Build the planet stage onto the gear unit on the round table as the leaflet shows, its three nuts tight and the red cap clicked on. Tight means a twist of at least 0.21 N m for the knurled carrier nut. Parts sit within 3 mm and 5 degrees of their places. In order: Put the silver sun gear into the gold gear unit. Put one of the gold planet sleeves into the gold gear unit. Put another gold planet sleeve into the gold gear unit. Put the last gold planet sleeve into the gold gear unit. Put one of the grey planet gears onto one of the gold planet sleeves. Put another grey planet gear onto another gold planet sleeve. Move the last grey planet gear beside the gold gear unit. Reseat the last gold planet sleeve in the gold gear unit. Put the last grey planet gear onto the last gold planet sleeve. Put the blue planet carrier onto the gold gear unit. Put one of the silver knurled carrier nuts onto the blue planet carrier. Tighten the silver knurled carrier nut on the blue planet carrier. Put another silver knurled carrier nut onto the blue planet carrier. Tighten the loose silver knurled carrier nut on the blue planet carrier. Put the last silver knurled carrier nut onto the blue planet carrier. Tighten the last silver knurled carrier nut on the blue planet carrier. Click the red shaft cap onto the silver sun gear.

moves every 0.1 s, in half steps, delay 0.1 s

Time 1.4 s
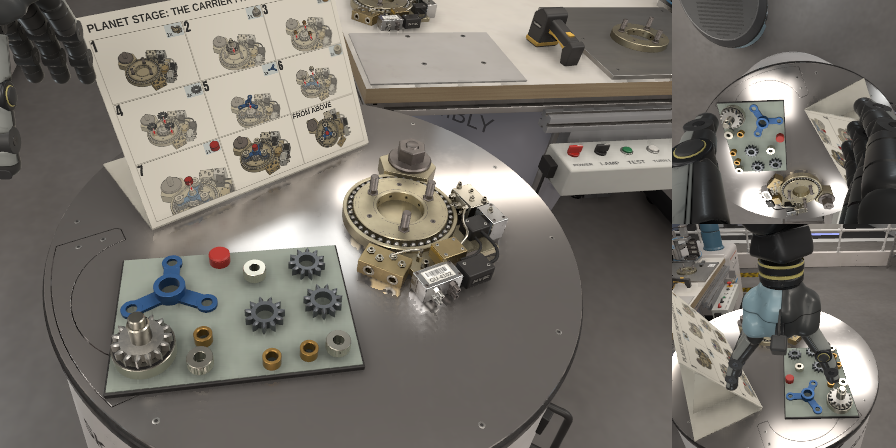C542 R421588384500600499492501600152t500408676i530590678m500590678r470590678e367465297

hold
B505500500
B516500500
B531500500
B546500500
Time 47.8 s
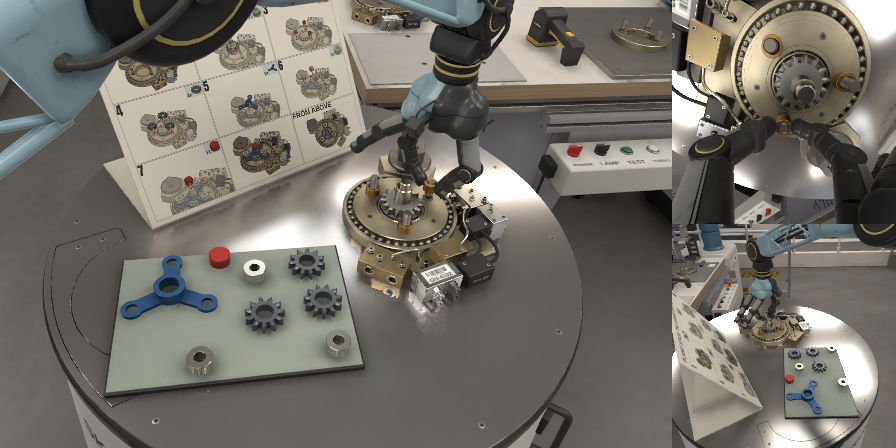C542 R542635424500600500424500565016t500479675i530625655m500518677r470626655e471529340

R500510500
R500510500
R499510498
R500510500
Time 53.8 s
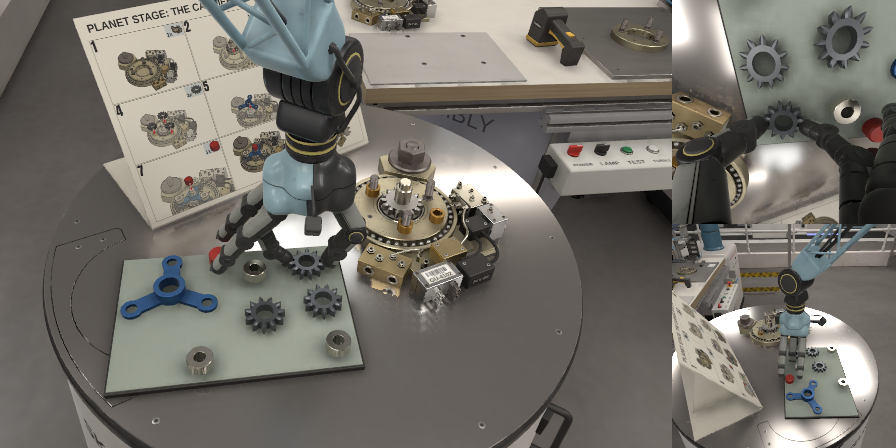C542 R496642387499600500400499497038t500467675i530614666m500529677r470614666e457492313

R500484500i500492505m500475491r500492505
R500480500t500516495i500492505m500476492r500492505
R500484500t500515496i500492505m500477493r500492505
Ri500493504m500478493r500493504
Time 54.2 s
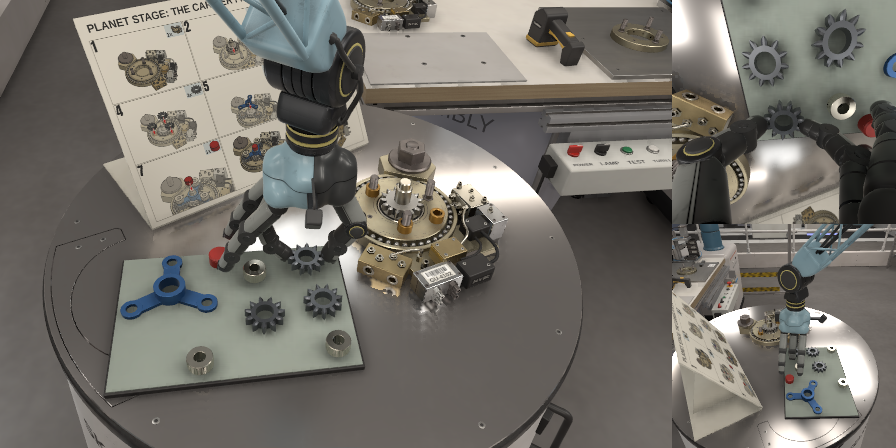C542 R496639387499600500400499498038t500468675i530604672m500529677r470604672e456491312

Rt500514496
Rm500479493
R500496500i500498501r500498501
R500484500m500480494
R501468502
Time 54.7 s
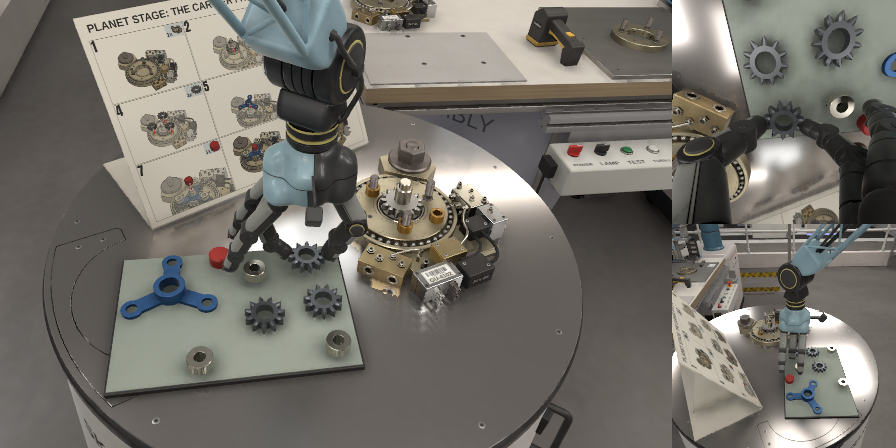C542 R496639388499600500400499498038t500468675i530599675m500529677r470599675e456490312

R507448510500494500500
R517438525500486500500
R533438553500470500500
R545448574499458498500
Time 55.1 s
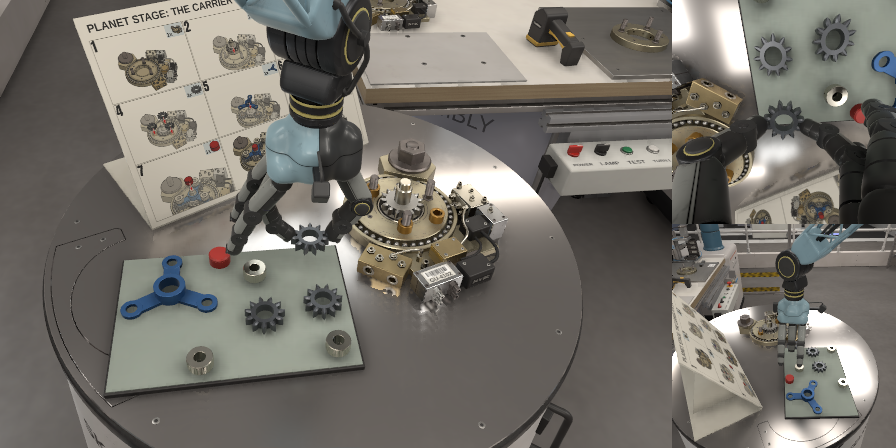C542 R497630390499600500400499493038t500468675i530598675m500529678r470598675e454488309

R555462589499450498500t500513497i500499500r500499500
R559476595500448500500
R560492597500446500500i500499500r500499500
R559506595501446497500i500498501r500498501
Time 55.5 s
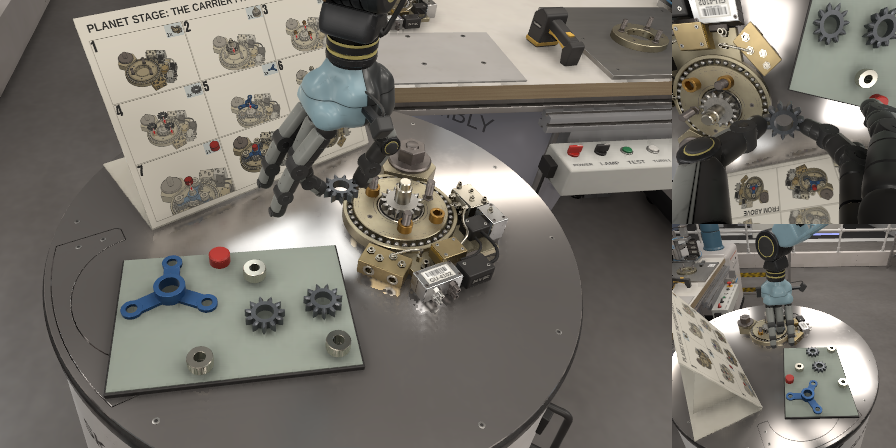C542 R508621407499600500408499461038t500468676i530597676m500529678r470597676e462497315

R551520586501452497500t500512496m500481494
R541530569502462499500
R524540539502478499500t500512497m500482495
R510540515
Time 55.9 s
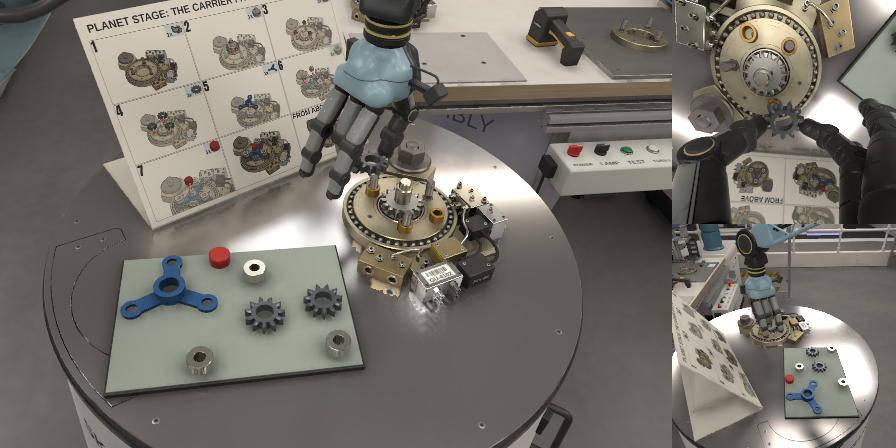C542 R518624424499600499426499433038t500467676i530595677m500529678r470595676e471514326

R498524501m500481494
hold
hold
hold
